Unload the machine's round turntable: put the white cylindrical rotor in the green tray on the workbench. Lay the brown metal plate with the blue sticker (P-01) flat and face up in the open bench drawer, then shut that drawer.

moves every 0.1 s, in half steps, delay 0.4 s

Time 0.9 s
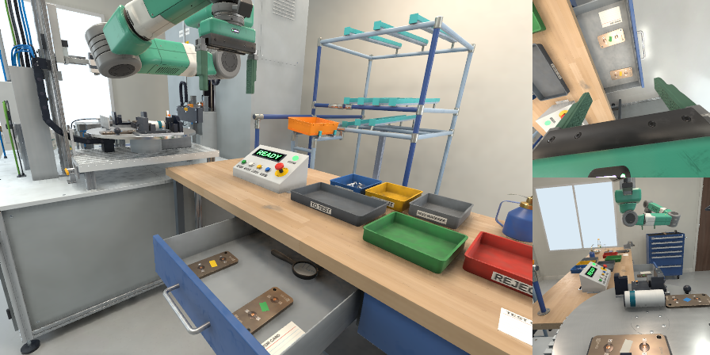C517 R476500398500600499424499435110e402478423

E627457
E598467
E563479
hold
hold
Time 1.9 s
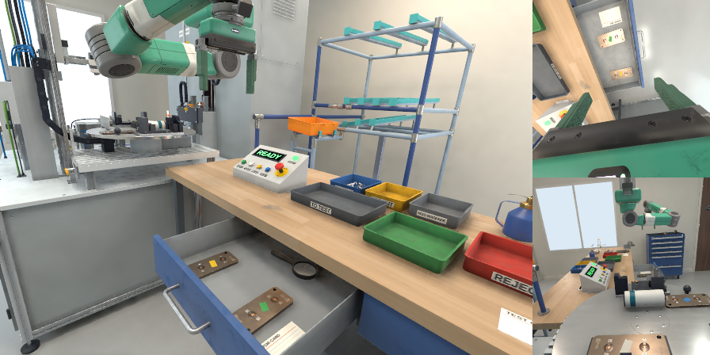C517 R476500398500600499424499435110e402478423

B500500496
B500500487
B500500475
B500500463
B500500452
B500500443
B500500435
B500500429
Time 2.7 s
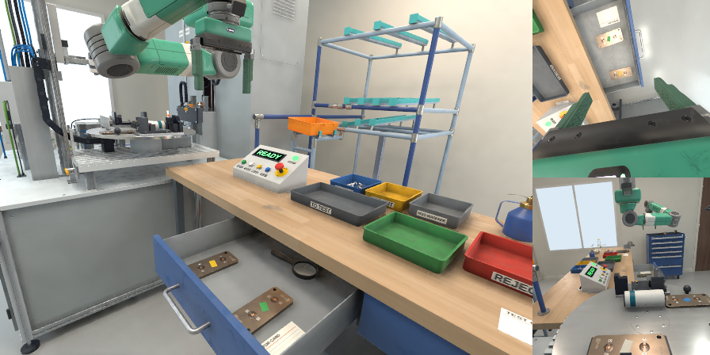C517 R472500397500600499421499438110e398478427

B500500425
B500500420
B500500418
B500500419
B500500421
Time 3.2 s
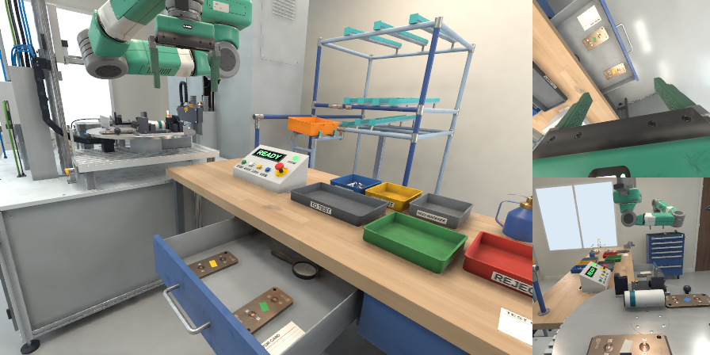C517 R449500395500600499409499458110e383478442

B500500424
B500500429
B500500436
B500500444
B500500454
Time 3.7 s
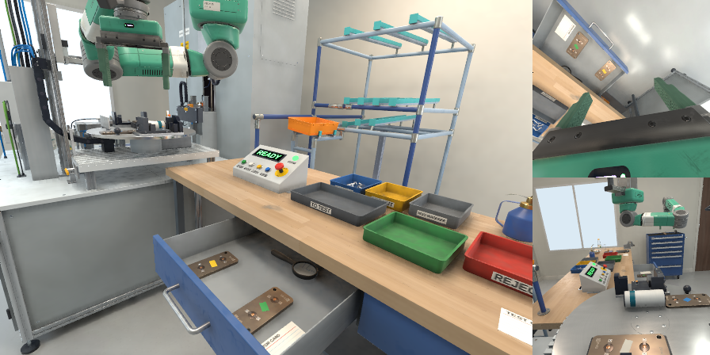C517 R423500400500600499401499483110e372478460

B500500465
B500500476
B500500487
hold
hold
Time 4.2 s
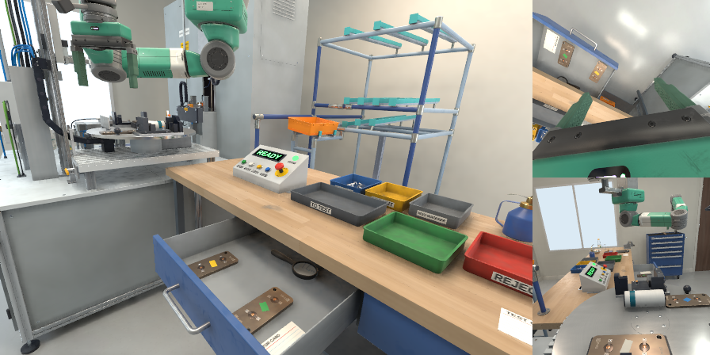C517 R401500410499600499400499507110e366478481

hold
hold
R492500504500506500478e497490514
R484500509500512500500e496484522
R470500517500520500500e494472538
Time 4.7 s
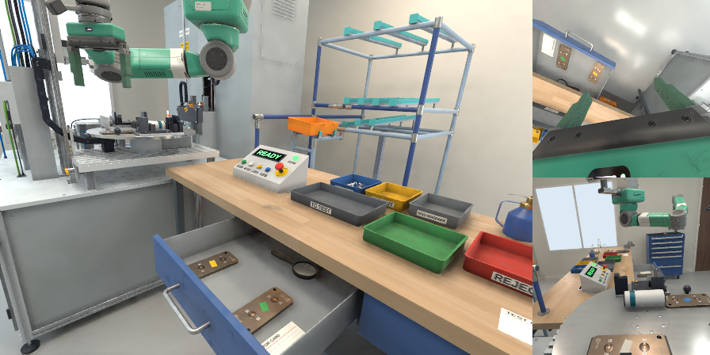C517 R398500412499600499401499510110e366478483

R462500522500526500500e494458551
R451500529500534500500
R444500535500538500500e501434577
R443504539500540500500e507422586
R442500542500542500500e514412584
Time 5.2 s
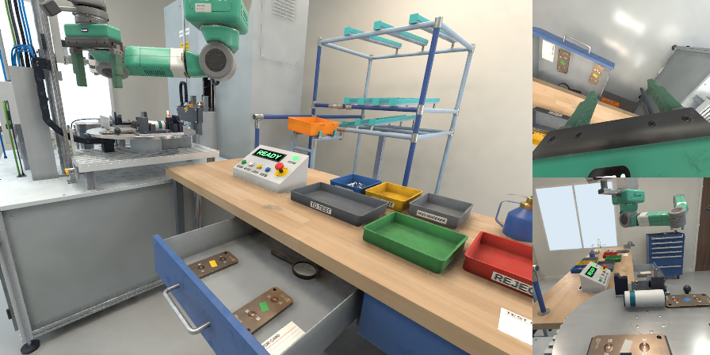C517 R393500415499600500403499522088e365473490

R445500544500542500500e516442572
R447496544500542500500e516462561
R449498545500542500500e513486556
R449498545500542500500e513494552
R450500548500542500500
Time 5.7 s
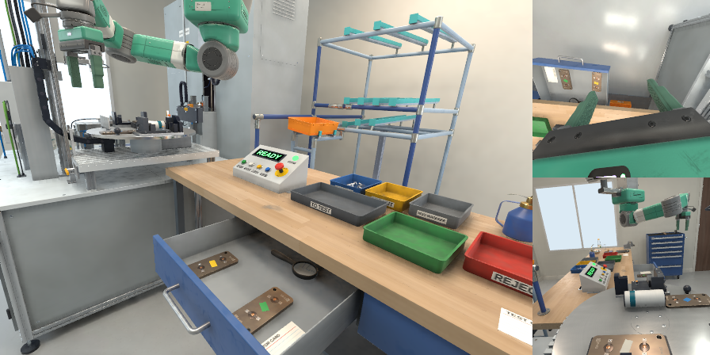C517 R379500425499600500416499554088e367456509

R452502550500542500500
R455504554500542500500
R456504556500542500500
R456504556502542501500
R456502556502542501500e521494548
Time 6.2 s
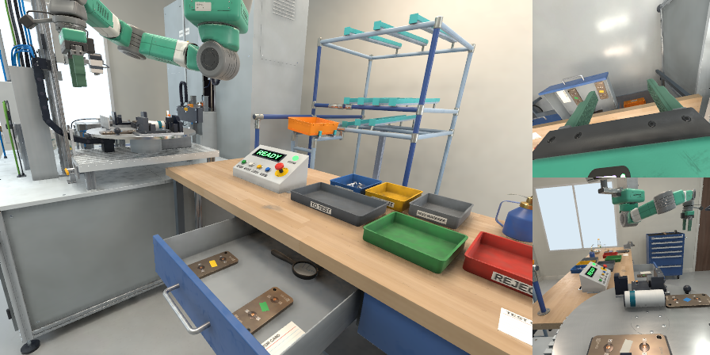C517 R368500435499600500438499578088e369454519

R458500557499542502500e523492547
R461500558499540502500e524494545
R464502561500542500500e525496543
R464502563500542500500
R465502566500542500500
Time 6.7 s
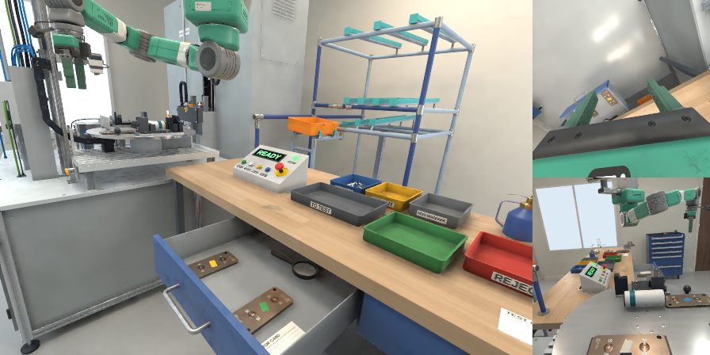C517 R356501451499600500474499596088e375455534

R469502565502540501500
R472502564502542501500
R473502562500542500500
R474504565500540500500e529496536
R477504568500540500500e533492538
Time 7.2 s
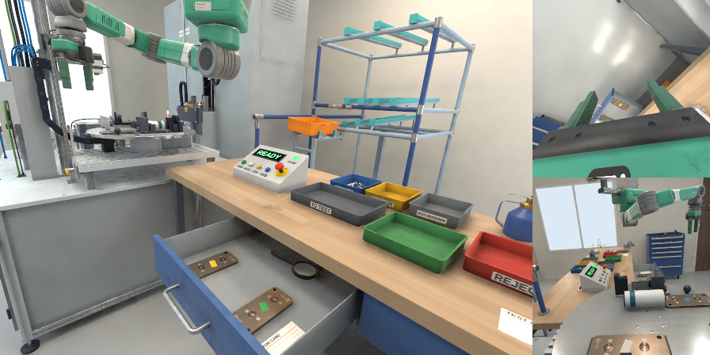C517 R348501465499600500506500600088e380455543

R481502570502542501500
R483502570500542500500
R483504570500542500500
R484504573500542500500
R486504572503542499500
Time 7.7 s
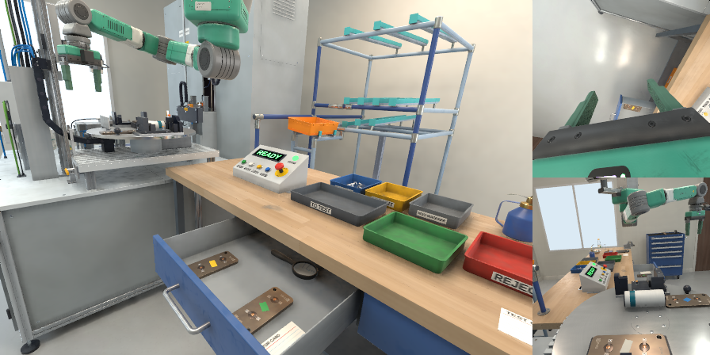C517 R342502482500600501540500591088e387454553

R486504574502542501500e533494527
R487504574500542500500e536494528
R493504576500542500500e538496529
R496504575500542500500e538500529
R498504576500540500500e537500527
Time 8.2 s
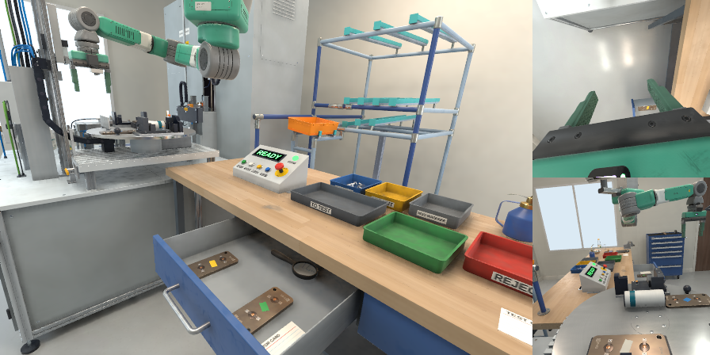C517 R338503499500600501571499571088e395455561

R498502574500540500500e536500524
R499502577502542501500e535500521
R501502579502542501500e538500523
R500504581500540500500e534498519
R503504584500542500500
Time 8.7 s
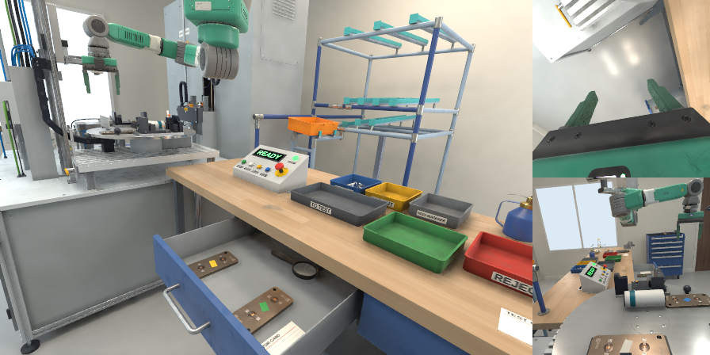C517 R337504520501600500592499538088e406455570

R505506585500542500500
R507506584500542500500
R508506582500542500500e535498515
R509506584502542501500
R509508584503540499500
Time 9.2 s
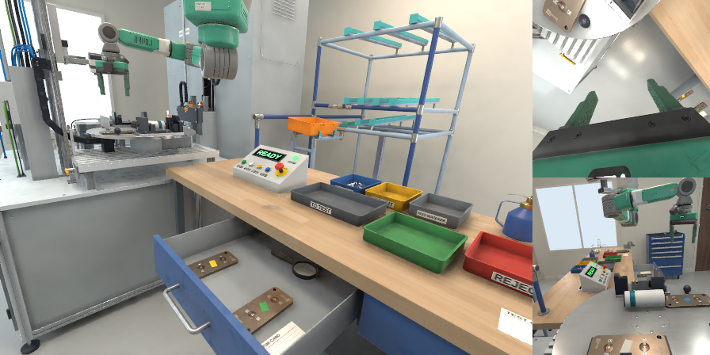C517 R337505540501600500600499502088e416455575

R510510587501540498500
R510512593500542500500e528502510
R510516600500542500500
R508520605502542501500
R505522608502540501500
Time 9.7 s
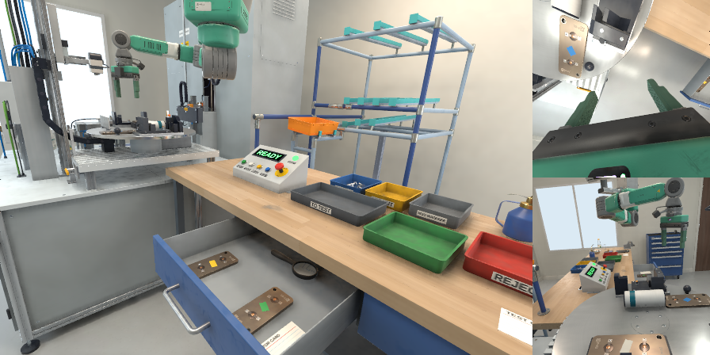C517 R339506559501600500596499471088e422456578

R503526612502536501500e501514503
R498534614500530500500e488514498
R495542611502524501500
R489542598502518501500
R485538582502512501500
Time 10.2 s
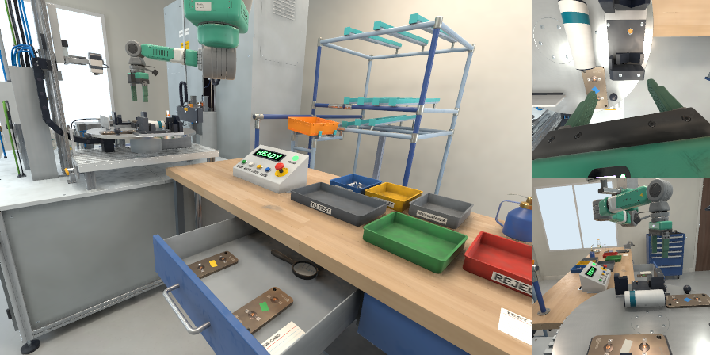C517 R341511585501600500579499439088e427459580

R483528558502508501500
R487520542
R492512523
hold
hold
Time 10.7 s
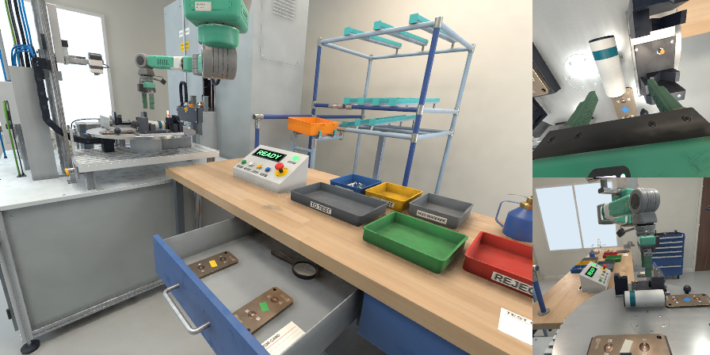C517 R340520609501600499567498426088e420464578

hold
hold
R500500500
R499504502
R499510502
R497520501
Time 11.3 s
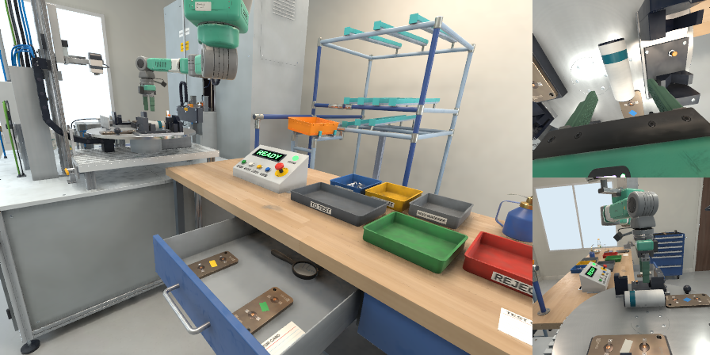C517 R338522613501600500566499425088e416466576

R498528499
R500538500
R499546502
R499550504
R499552502
R501552503
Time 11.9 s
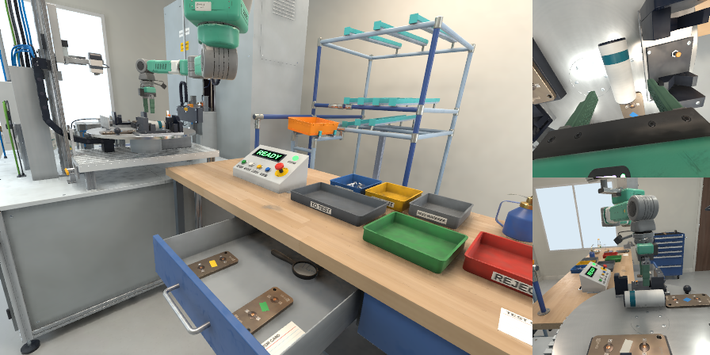C517 R338526613501600500566499425088e416469576

R503552503
R501546503
R500542500
R499534502
R501526503
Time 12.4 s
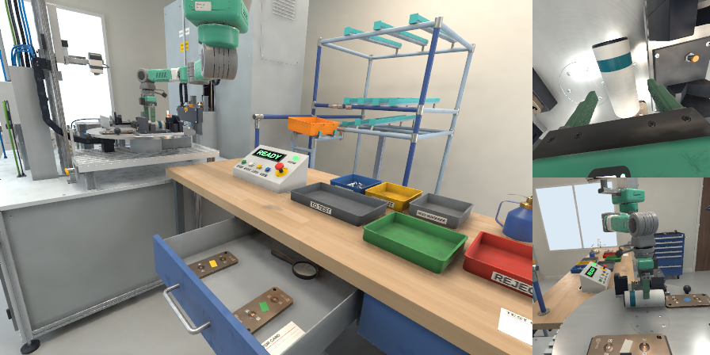C517 R338538614501600500566499425088e415475576

R501516503
R500508500
hold
hold
hold
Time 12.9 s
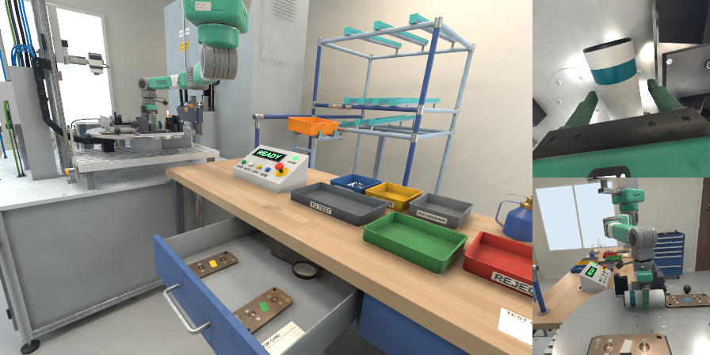C517 R338547614501600500566499425088e414480575

R500500500500502500460
R500500500500502500460
R500500500500500500460
R500500500500500500460
R500500500500500500490
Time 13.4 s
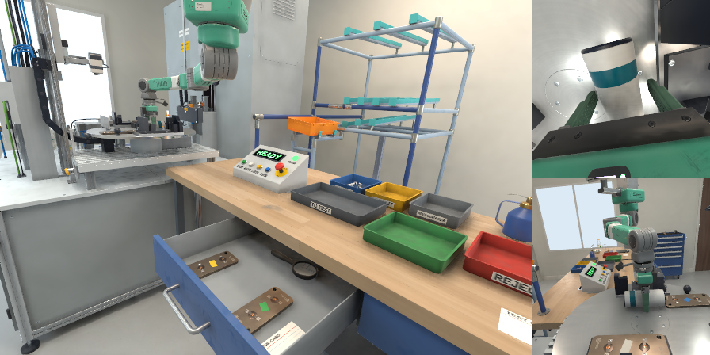C517 R338549614501600500566499425075e414481575

R500500500500500500490
R500500500500500500490
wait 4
R500492500
R500484500e501484503
R500472500
R499456502
R500440504
R497428508
R499424508
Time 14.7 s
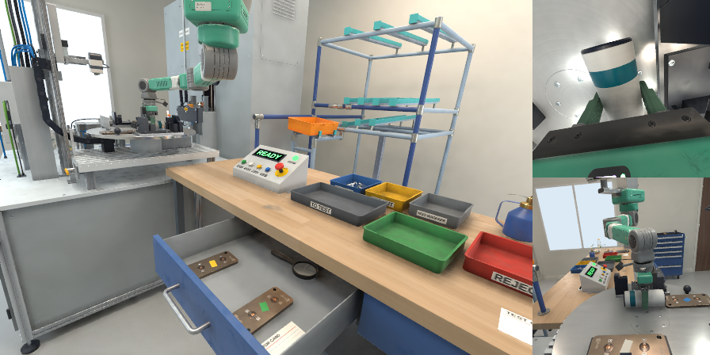C517 R338549614501600500566499425060e414480575

R495426507
R500436504498498499460
R505464498499500497460
R504480500499500497460
R501496503500500500476
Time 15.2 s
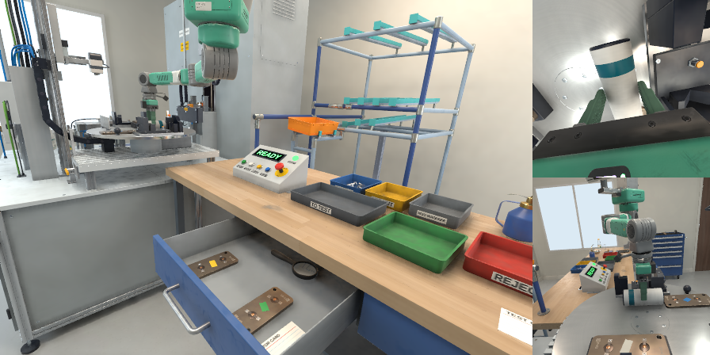C517 R339538614501600500566500425050e416475577

hold
R500502500
hold
R500500500
hold
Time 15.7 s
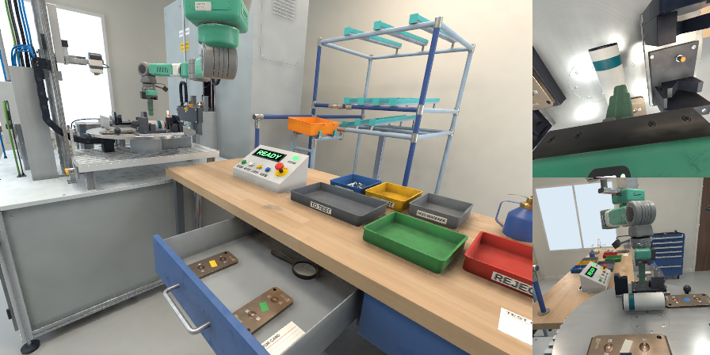C517 R339529615501600500566499425000e417470577

hold
hold
hold
hold
hold
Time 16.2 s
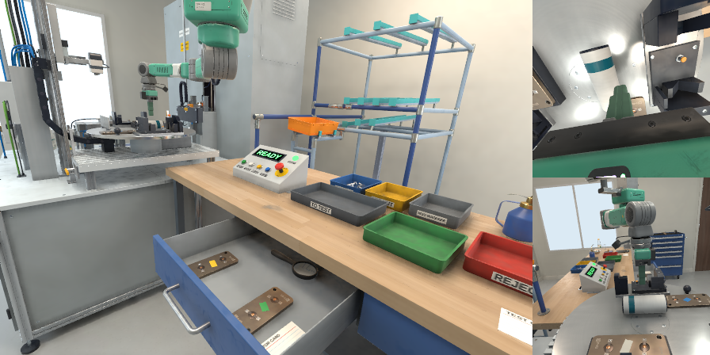C517 R339529615501600500566500425000e417470577

hold
hold
hold
hold
hold
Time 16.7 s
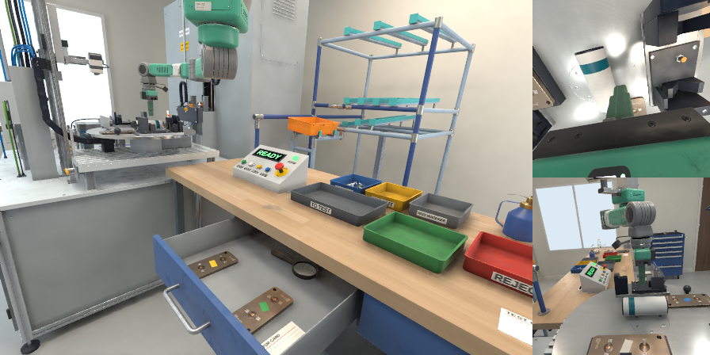C517 R339529615501600500566500425000e417470577

R497500503502500501540
R493500508503500503540
R487500512506500507540
R484502515508500507540
R478506520510500508540
R475510523512502509540
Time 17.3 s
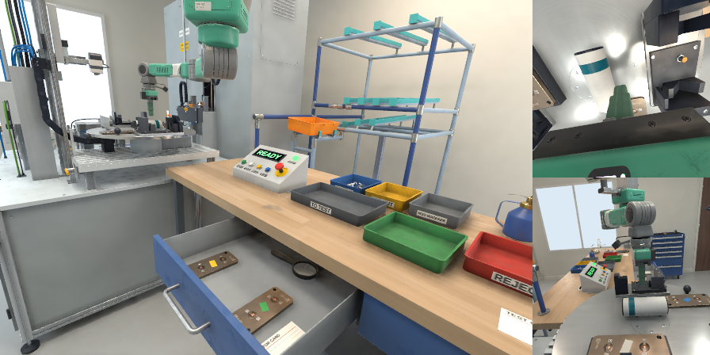C517 R339529615500600501566500425000e417470577

R475514523512502509540
R476520523510500508540
R482528519506500507500
R486534514
R492540510
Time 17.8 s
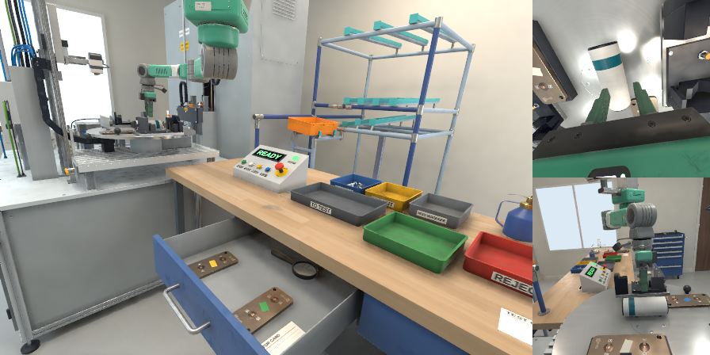C517 R333531620493599509565511425063e415472576

R493540508
R496540505
R497540503
R497536501
R499532502
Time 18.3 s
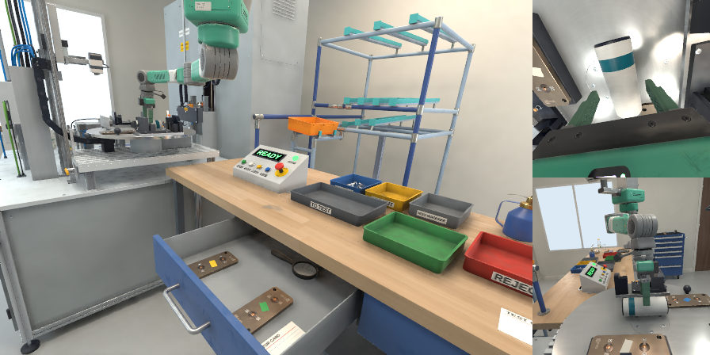C517 R330538624491599512565515425082e411475574

R500524500
R498516499
R500510500
hold
R500500500
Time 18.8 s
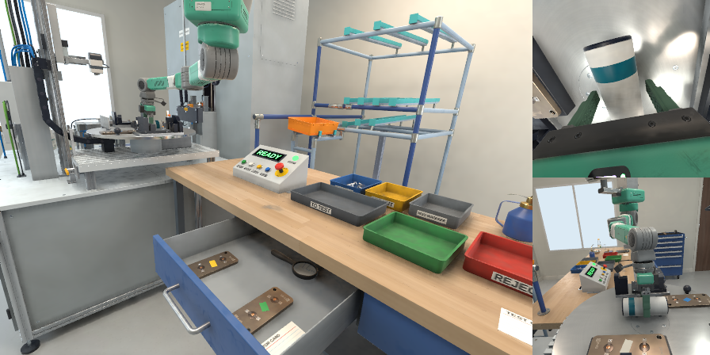C517 R330547624491599512565515425082e409480572

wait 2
R500500500500500500460
R500500500500500500460
R500500500500500500460
R501500498500500500490
R501500498500500500490
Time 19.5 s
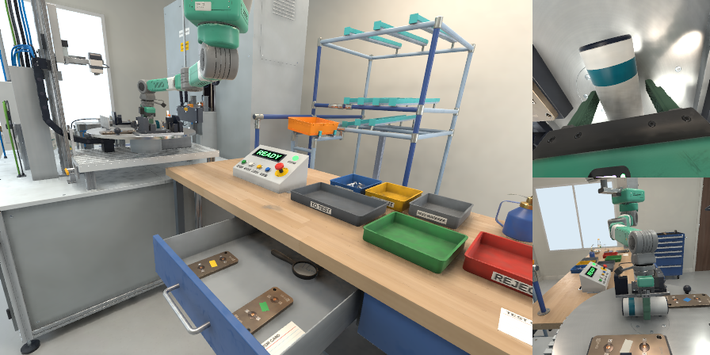C517 R330549624491599512565515425082e408482572

R501500498498500499490
hold
hold
hold
hold
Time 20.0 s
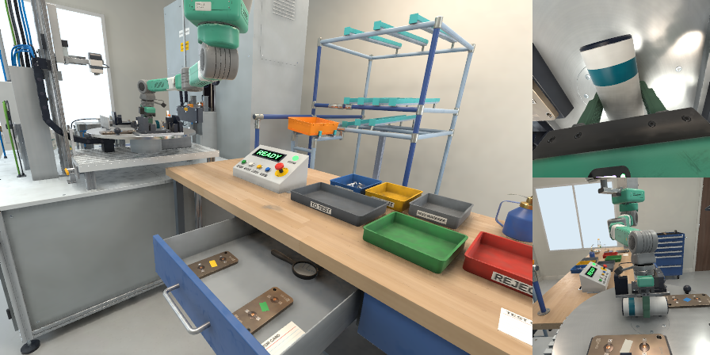C517 R329549624490599512565516425060e409482572

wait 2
R501496498
R501494498
R501492498
R501488498
R501486498
R501484498
R500480500500500500500
hold
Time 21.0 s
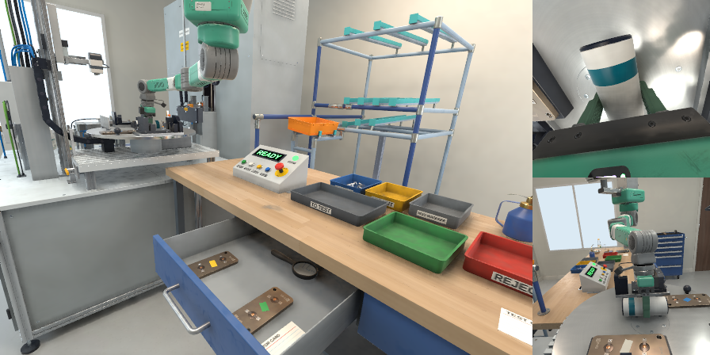C517 R329549624490599512565515425060e408482572

hold
R496480505
hold
hold
R497480503e505486504
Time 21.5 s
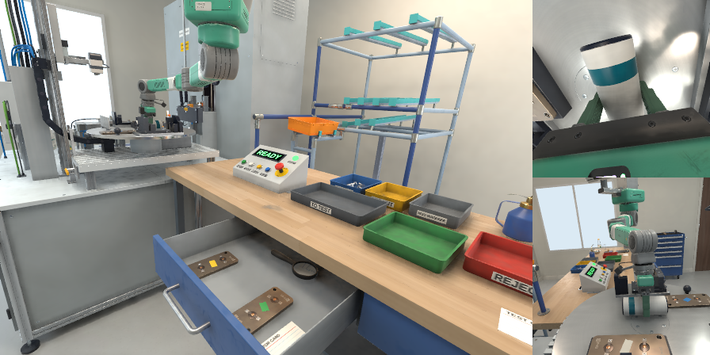C517 R330549624491599511565515425060e409482572

Re502482505
R497478503
hold
R496476505
R496476505
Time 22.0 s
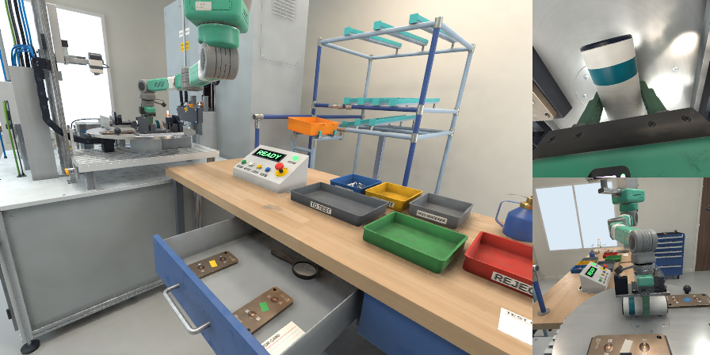C517 R330548624491599511565515425060e409481572

hold
R496478505
hold
R496478505
hold
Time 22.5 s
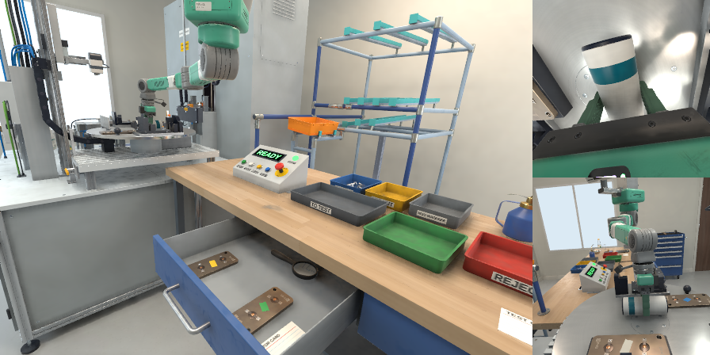C517 R330548623491599511565514425060e409480572

hold
R494480504
hold
hold
hold
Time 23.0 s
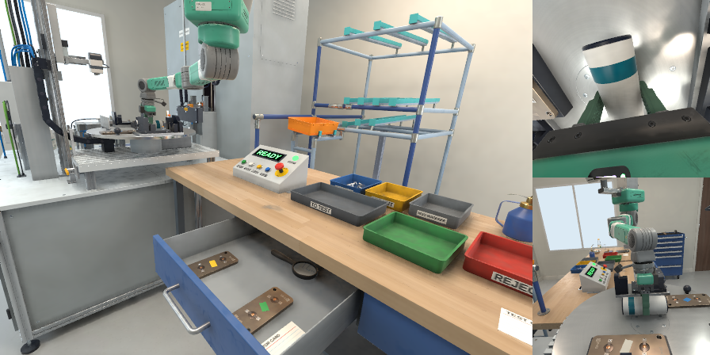C517 R330547624491599511565514425059e409480572

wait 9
R496484505
R496490505
R496494505
R497498503
R497500503
R497504503
hold
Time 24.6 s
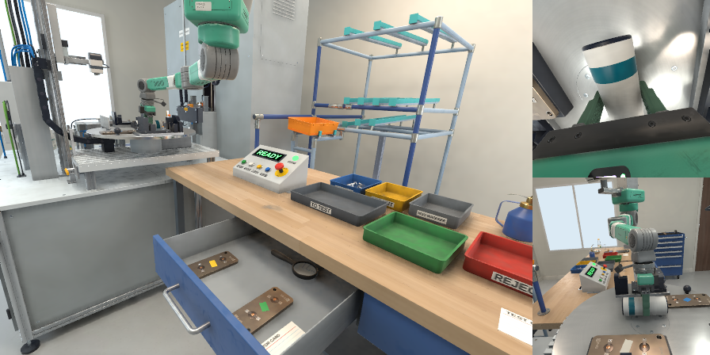C517 R330547624491599512565514425060e409480572

hold
R499504502502500501515
hold
R499504502
hold
R499502497
R497500497
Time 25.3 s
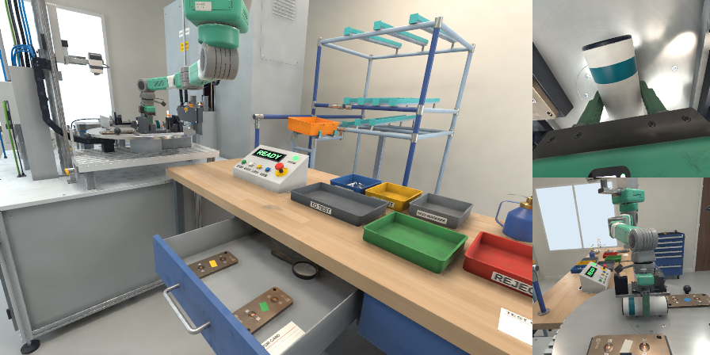C517 R330547624491599512565515425074e409480572

R494502493
R486504491
R480506484
R477506481
R481506482
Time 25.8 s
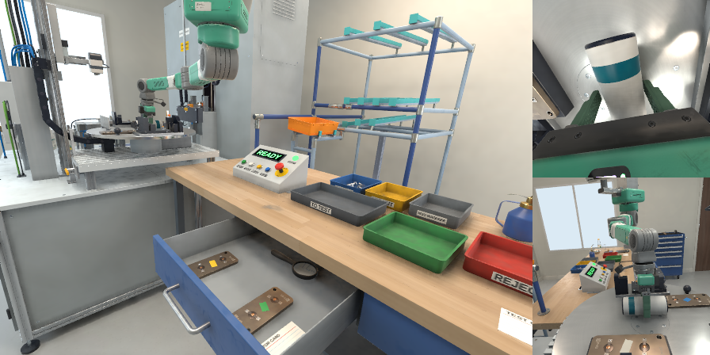C517 R330548624491599512565515425075e409480572

R484504486
R489502490
hold
hold
hold
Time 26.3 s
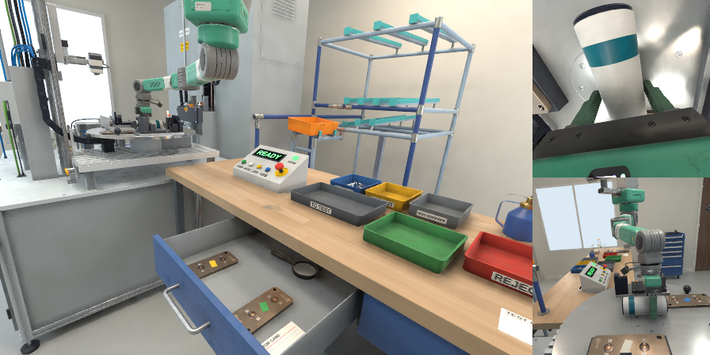C517 R325549620491599512565515425075e405481570

R501502498499500502460
R501502498499500502460
R500502500500500500460
R499500504500500500490
R499500502500500500490
